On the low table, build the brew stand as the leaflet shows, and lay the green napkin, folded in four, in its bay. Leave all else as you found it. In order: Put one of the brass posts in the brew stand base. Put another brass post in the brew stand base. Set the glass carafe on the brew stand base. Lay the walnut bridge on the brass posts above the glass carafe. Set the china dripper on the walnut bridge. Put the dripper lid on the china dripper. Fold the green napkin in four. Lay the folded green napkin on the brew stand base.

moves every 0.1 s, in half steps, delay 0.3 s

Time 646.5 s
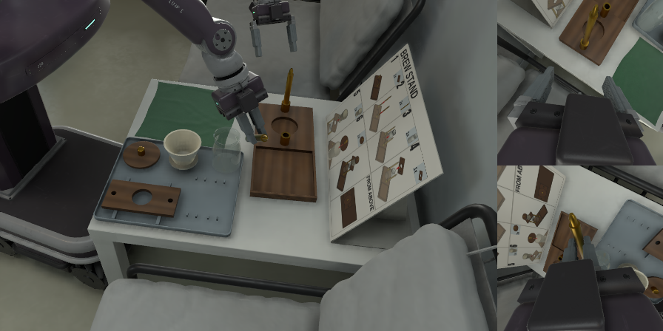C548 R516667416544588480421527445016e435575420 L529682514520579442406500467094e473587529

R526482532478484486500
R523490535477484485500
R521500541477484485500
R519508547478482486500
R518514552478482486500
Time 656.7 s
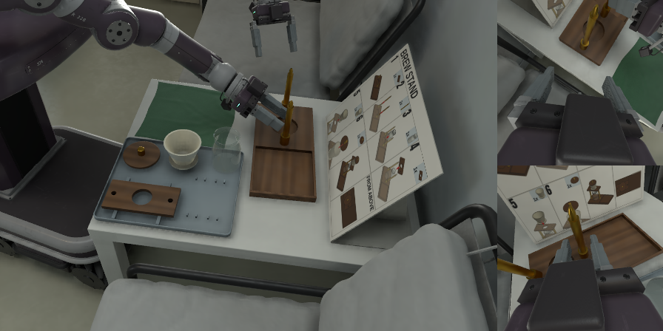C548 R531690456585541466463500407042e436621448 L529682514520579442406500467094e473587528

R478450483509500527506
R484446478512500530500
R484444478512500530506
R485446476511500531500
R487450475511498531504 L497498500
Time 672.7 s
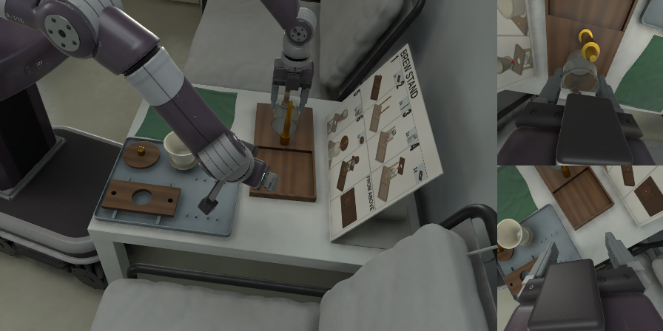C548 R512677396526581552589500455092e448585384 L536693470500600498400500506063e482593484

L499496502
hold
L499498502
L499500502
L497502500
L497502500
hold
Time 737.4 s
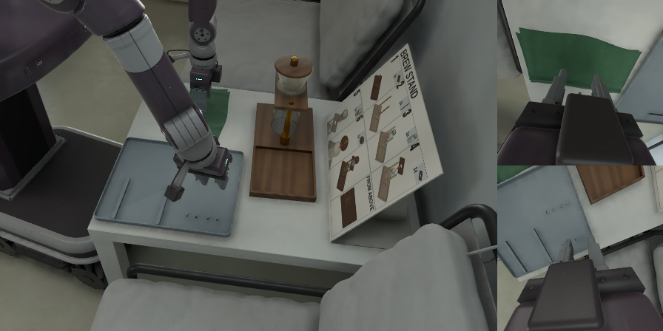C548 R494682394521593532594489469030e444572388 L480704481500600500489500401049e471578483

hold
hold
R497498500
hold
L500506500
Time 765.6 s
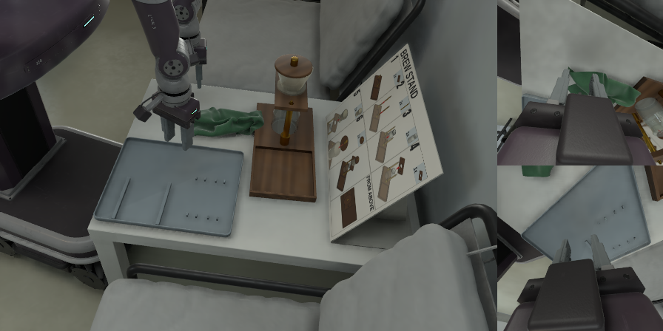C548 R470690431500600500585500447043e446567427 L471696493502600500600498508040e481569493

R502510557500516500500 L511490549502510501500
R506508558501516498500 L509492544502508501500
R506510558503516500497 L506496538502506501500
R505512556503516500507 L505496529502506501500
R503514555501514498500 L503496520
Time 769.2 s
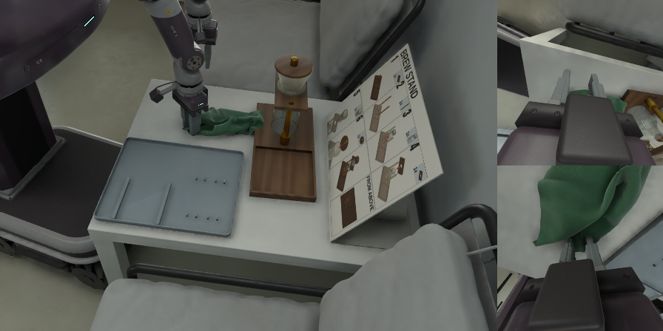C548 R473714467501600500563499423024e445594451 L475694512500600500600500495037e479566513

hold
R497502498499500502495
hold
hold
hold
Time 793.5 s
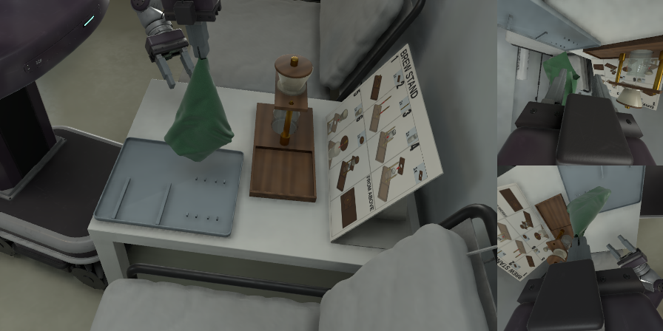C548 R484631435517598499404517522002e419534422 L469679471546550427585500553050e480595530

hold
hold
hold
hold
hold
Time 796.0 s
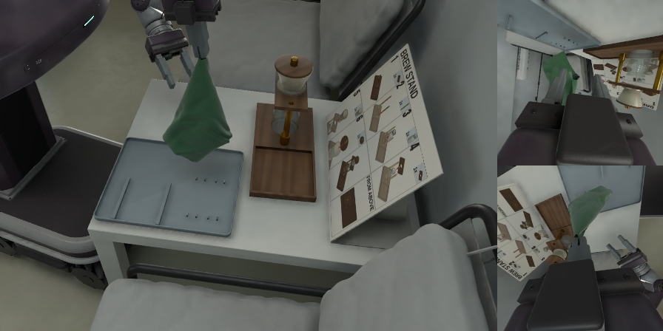C548 R484631435517598499404517522002e419534422 L469679471546550427585500553050e480595530

hold
hold
hold
hold
hold
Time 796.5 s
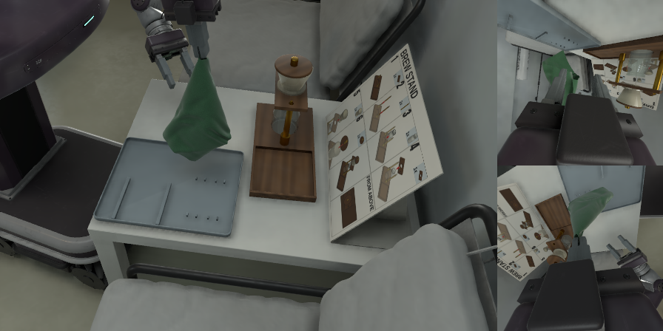C548 R484631435517598499404517522002e419534422 L469679471546550427585500553050e480595530

R498498499500506500500 L503494492498500499503
R498498499503512500500 L509488484497500498496
R498498499504518498500 L515480477495500496500
R498498499504522498500 L518476471495500496491
R497498500504524501500 L518476471495500496500
R497498500504524501500 L518476471494500495500
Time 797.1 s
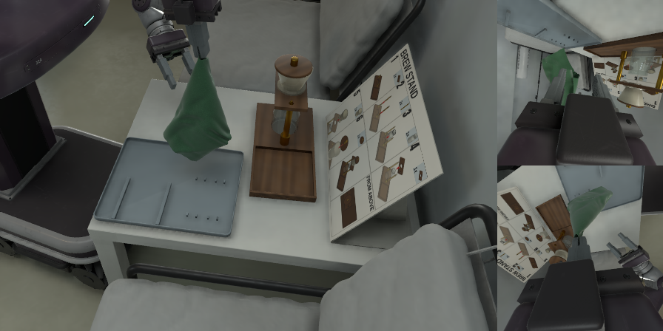C548 R484631434518598499406517530002e419534422 L471677468547548426585500553046e482593524

R498498499504524498500 L519476469494500495500
R498498499504524498500 L519476469494500495495
R498500499504520501500 L518474471494500495500
R497500500503516500500 L518476471494500495497
R498498499503514500500 L520476470494500495500
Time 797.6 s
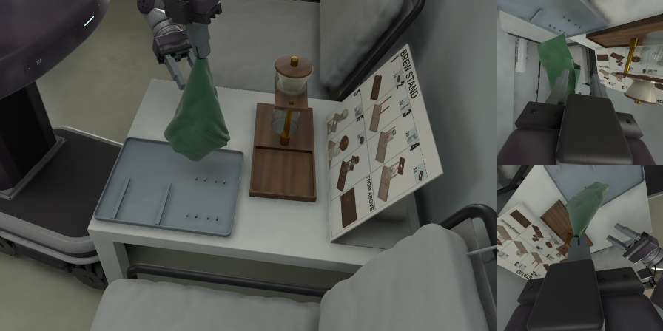C548 R484631435518598499416516552002e419534422 L477670460548542423585500553038e485588509

R498496499503510500500 L519476472494500495500
L515480474495498496500
L513482477497500498497
L509484482497500498507
L507488488
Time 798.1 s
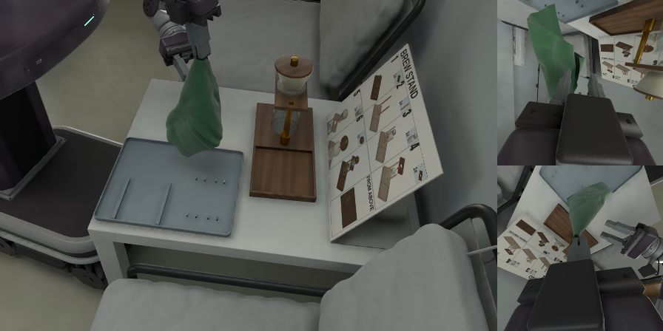C548 R484631435517598499422514561002e419534422 L483664452550536421585500553035e485583497

L502494494498500499500
hold
hold
hold
hold
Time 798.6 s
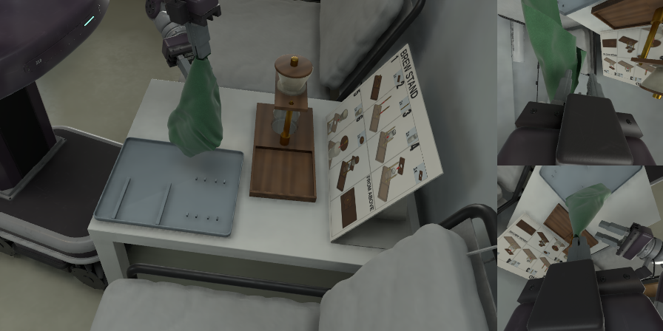C548 R484631435517598499422514561002e419534422 L484662449550534420585500553032e484580493

hold
hold
hold
hold
hold
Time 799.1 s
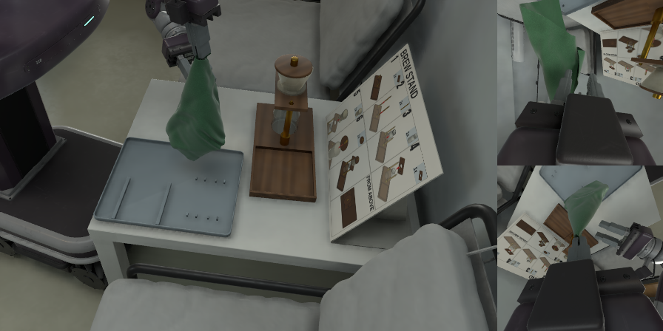C548 R484631435517598499422514561002e419534422 L484662449550534420585500553032e484581493

hold
hold
hold
hold
hold
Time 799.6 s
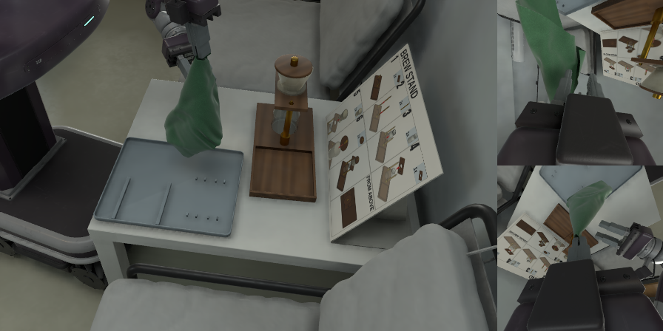C548 R484631435517598499422514561002e419534422 L484662449550534420585500553032e484581493

hold
hold
hold
hold
hold
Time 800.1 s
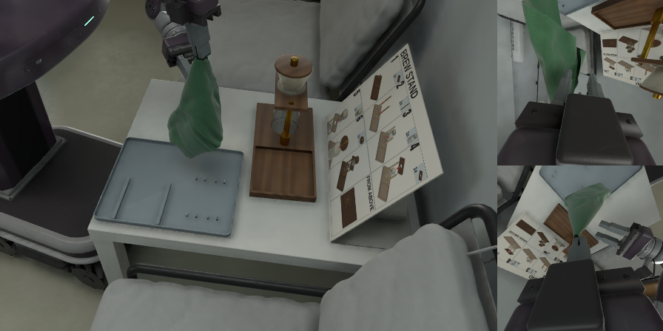C548 R484631435517598499422514561002e419534422 L484662449550534420585500553032e484581493

hold
hold
hold
hold
hold
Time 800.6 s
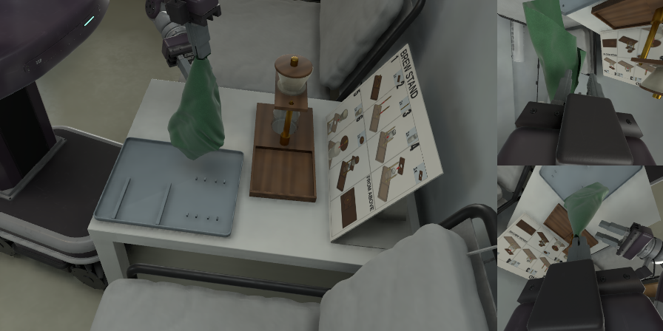C548 R484631435517598499422514561002e419534422 L484662449550534420585500553032e484581493

hold
hold
hold
hold
hold
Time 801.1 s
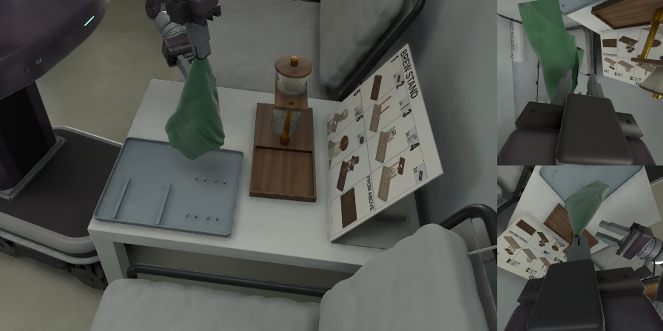C548 R484631435517598499422514561002e419534422 L484662449550534420585500553032e484581493

hold
hold
hold
hold
hold
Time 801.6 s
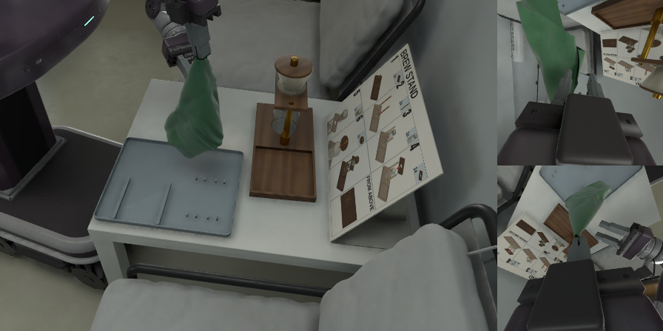C548 R484631435517598499422514561002e419534422 L484662449550534420585500553032e484581493

hold
hold
hold
hold
hold
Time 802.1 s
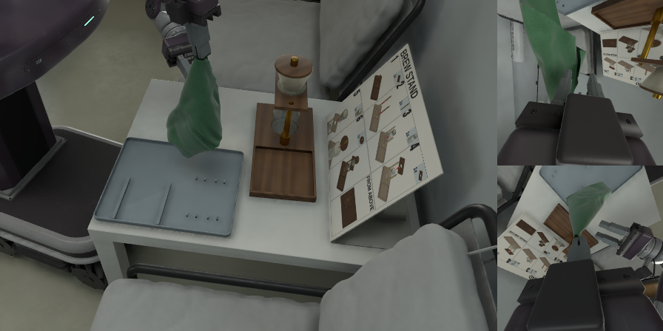C548 R484631435517598499422514561002e419534422 L484662449550534420585500553032e484581493

hold
hold
hold
hold
hold
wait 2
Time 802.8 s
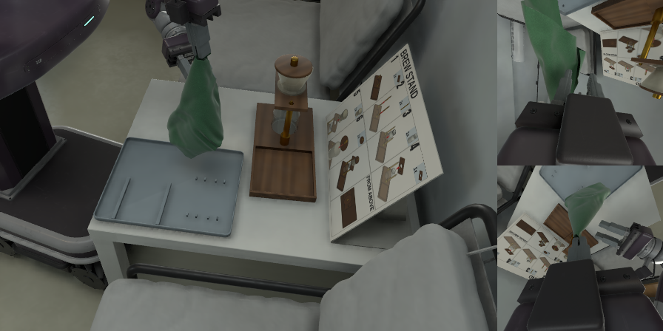C548 R484631435517598499422514561002e419534422 L484662449550534420585500553032e484581493

hold
hold
hold
hold
hold
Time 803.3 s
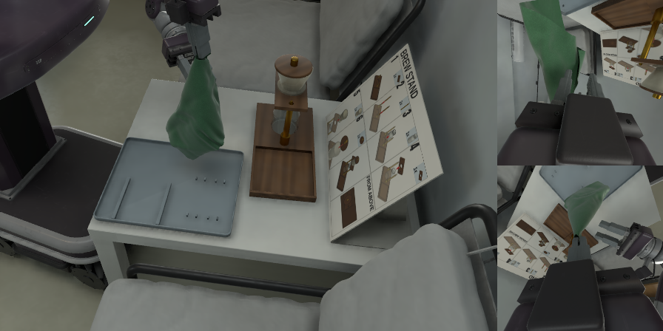C548 R484631435517598499422514561002e419534422 L484662449550534420585500553032e484581493

L506500492500500500493
L514504485500500500492
L517508478
L518512473
L518512471
L519510469
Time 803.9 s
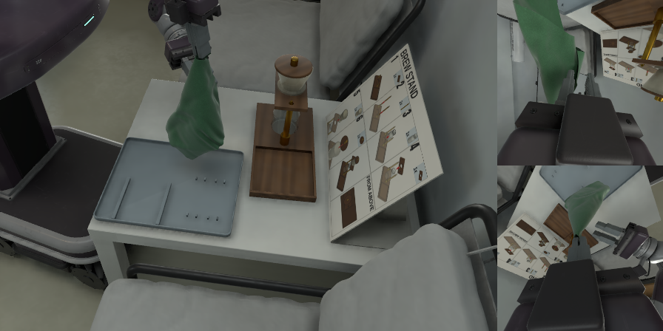C548 R484631435517598499422514561002e419534422 L487664446550534420585500553024e484580489

L518510471
L514512475
L510508480
L509504484
L506502489
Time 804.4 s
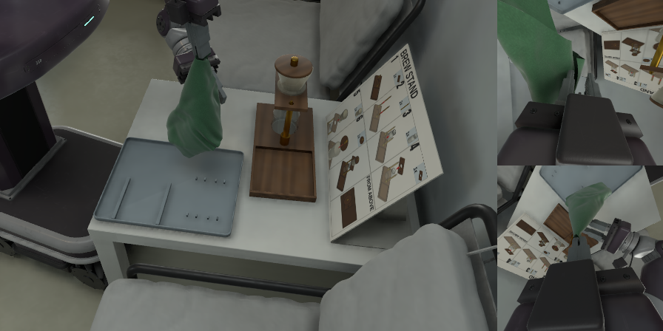C548 R484631435517598499422514561002e419534422 L492667438550534420585500553024e482582480

L503502492
L501500496
hold
hold
hold
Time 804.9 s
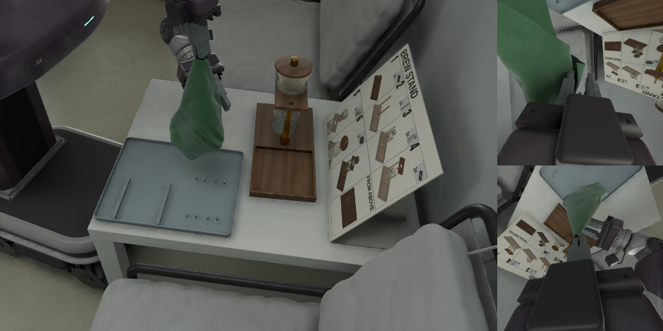C548 R484631435517598499422514561002e419534422 L494669435550534420585500553024e482582477

hold
hold
hold
hold
hold
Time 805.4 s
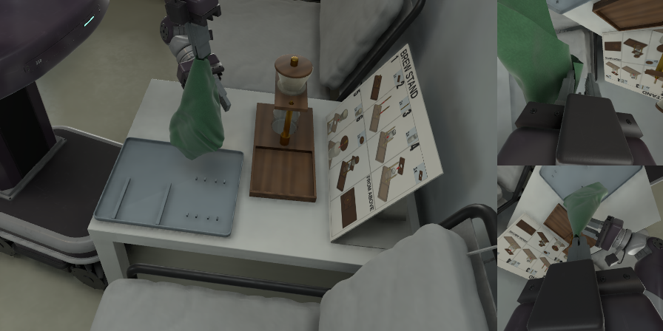C548 R484631435517598499422514561002e419534422 L494669435550534420585500553024e482582477

hold
hold
hold
hold
hold
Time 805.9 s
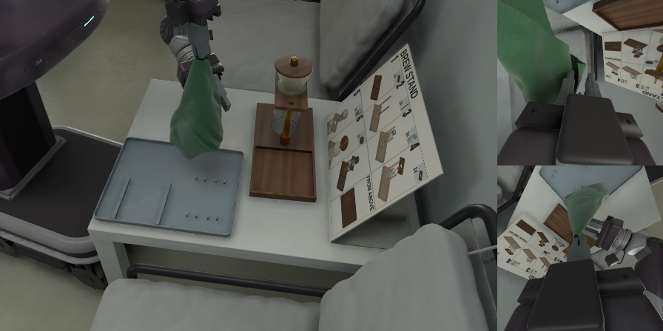C548 R484631435517598499422514561002e419534422 L494669435550534420585500553024e482582477

hold
L501502496500500500503
L502506491500500500493
L502508491
L500506493500500500494
L498502496
L498500499
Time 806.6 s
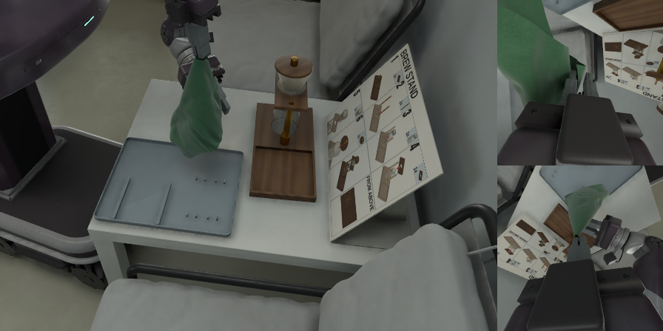C548 R484631434517598499422514561002e419534422 L495670434550534420585500553017e482584475

hold
L498498499
L498498499500500500495
L498498499500500500495
hold
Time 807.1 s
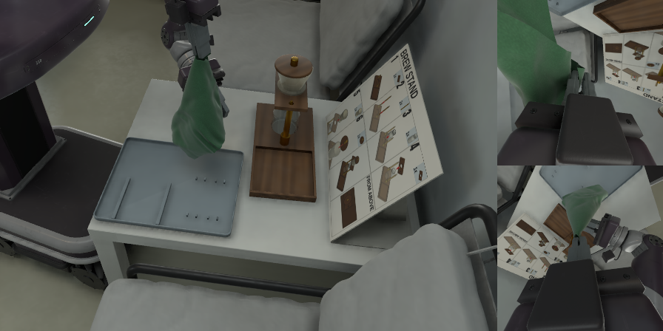C548 R484631435517598499422514561002e419534422 L495671433550534420585500553010e481584474

hold
hold
L499498502501500498490
hold
hold
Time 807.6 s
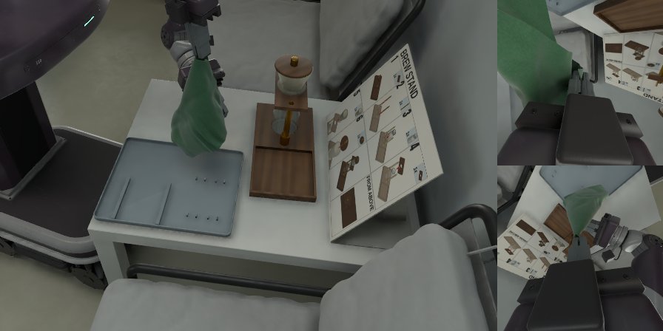C548 R484631435517598499422514561002e419534422 L495671433550534420585501553006e481584474

L498498499
hold
hold
hold
hold
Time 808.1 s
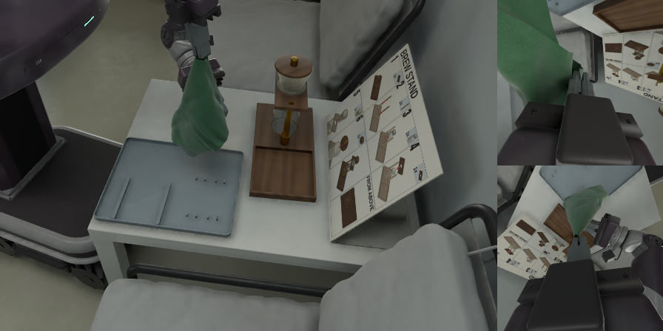C548 R484631435517598499422514561002e419534422 L495671433550534421585500553005e481584474

hold
hold
hold
hold
hold
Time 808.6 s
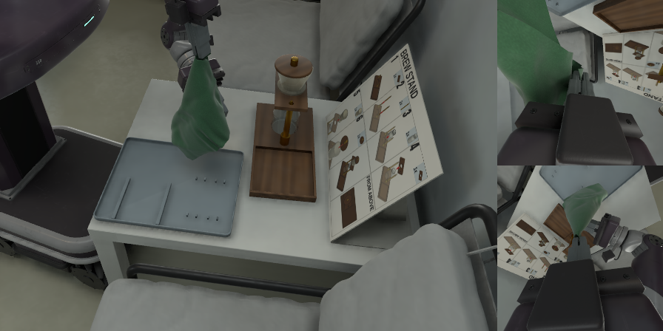C548 R484631435517598499422514561002e419534422 L495671433550534421585500553005e481584474

hold
hold
hold
hold
hold
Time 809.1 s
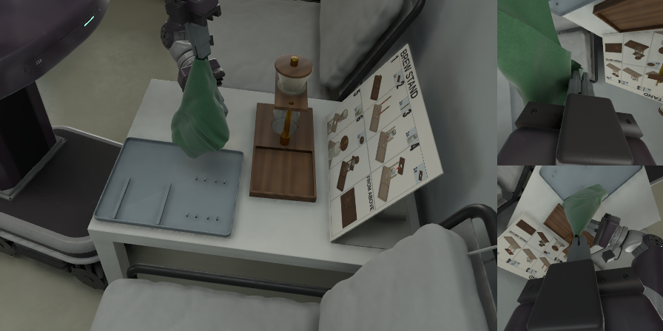C548 R484631435517598499422514561002e419534422 L495671433550534421585500553005e481584474

hold
hold
hold
hold
hold
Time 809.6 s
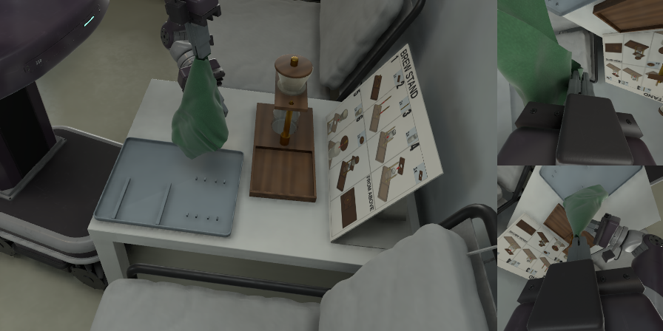C548 R484631435517598499422514561002e419534422 L495671433550534421585500553005e481584474

hold
hold
hold
hold
hold
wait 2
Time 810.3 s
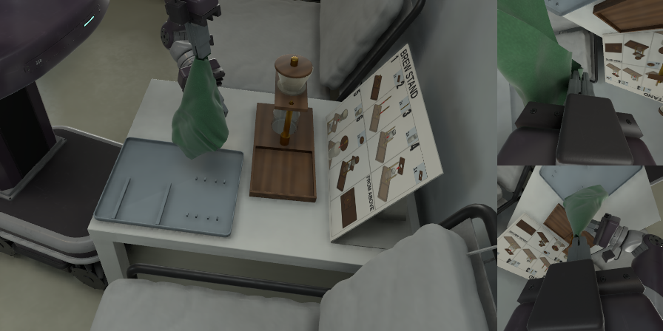C548 R484631435517598499422514561002e419534422 L495671433550534421585500553005e481584474

hold
hold
hold
hold
hold
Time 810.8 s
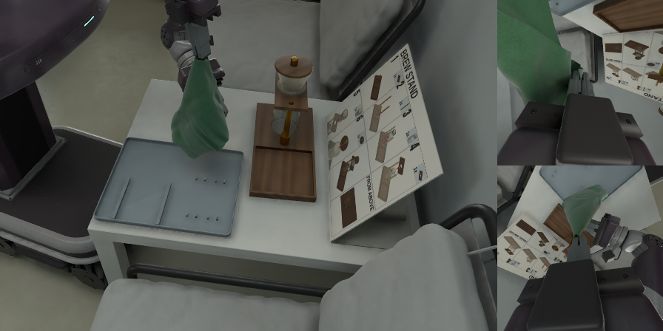C548 R484631435517598499422514561002e419534422 L495671433550534421585500553005e481584474

hold
hold
hold
hold
hold
hold
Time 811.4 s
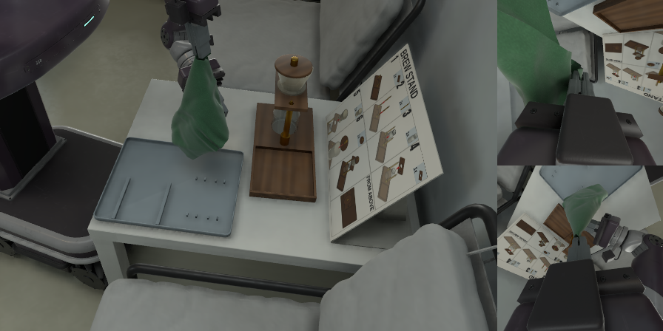C548 R484631435517598499422514561002e419534422 L495671433550534421585500553005e481584474

hold
hold
hold
hold
hold
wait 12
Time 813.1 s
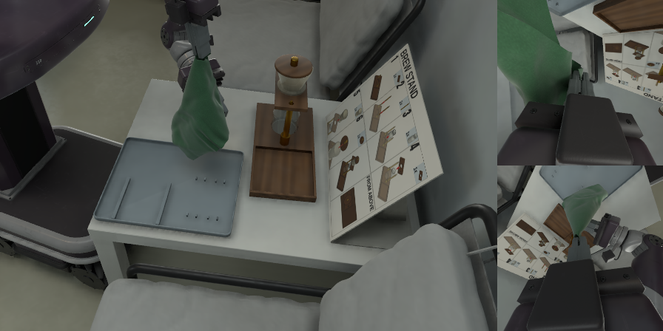C548 R484631435517598499422514561002e419534422 L495671433550534421585500553005e481584474

hold
hold
hold
hold
hold
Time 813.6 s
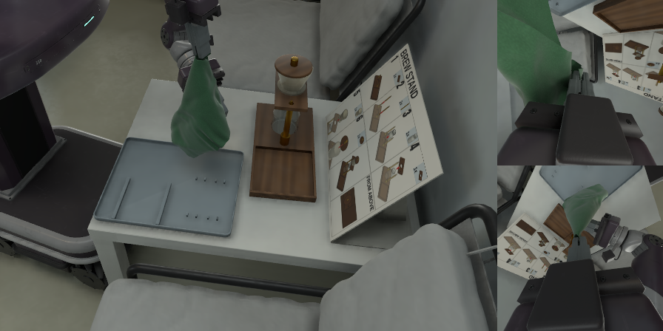C548 R484631435517598499422514561002e419534422 L495671433550534421585500553005e481584474

hold
hold
hold
hold
hold
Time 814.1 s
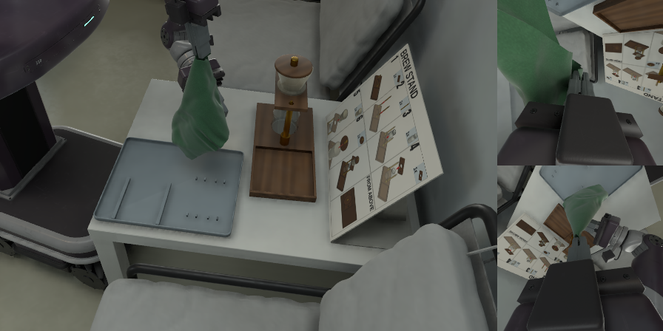C548 R484631435517598499422514561002e419534422 L495671433550534421585500553005e481584474

hold
hold
hold
hold
hold
hold
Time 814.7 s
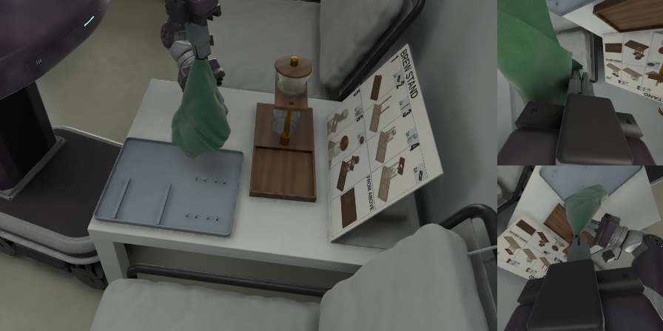C548 R484631435517598499422514561002e419534422 L495671433550534421585500553005e481584474

hold
hold
hold
hold
hold
hold
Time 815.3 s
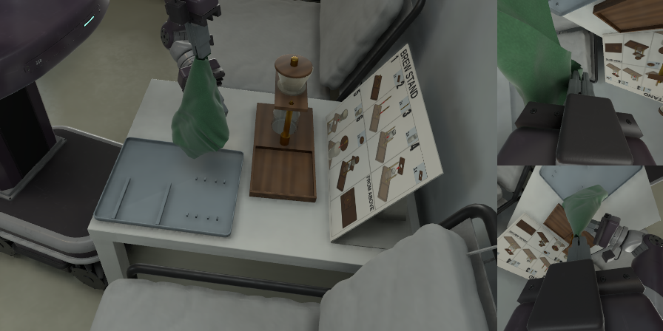C548 R484631435517598499422514561002e419534422 L495671433550534421585500553005e481584474

hold
hold
hold
hold
hold
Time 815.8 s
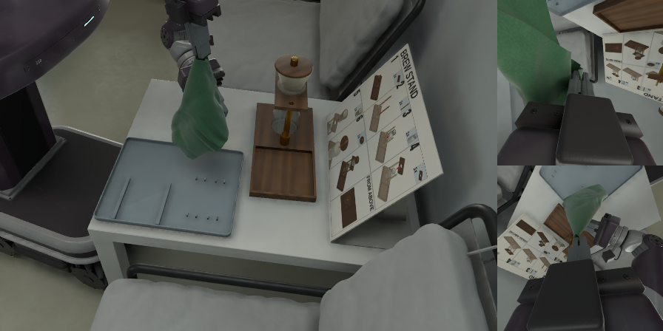C548 R484631435517598499422514561002e419534422 L495671433550534421585500553005e481584474

hold
hold
hold
hold
hold
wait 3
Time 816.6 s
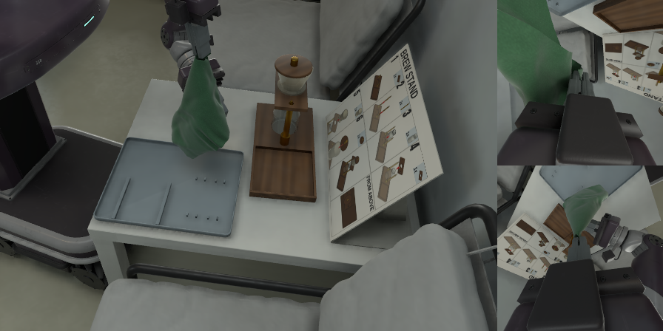C548 R484631435517598499422514561002e419534422 L495671433550534421585500553005e481584474

hold
hold
hold
hold
hold
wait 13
